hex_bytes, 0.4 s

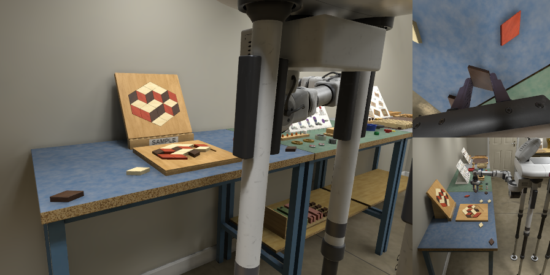R 266 228 1221, 0 100 1, -18 -1 98, 37. Base. Camera 300, 1 21 98, 100 -2 0

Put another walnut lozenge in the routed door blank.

BE661C79880B7F64AAC07800800800
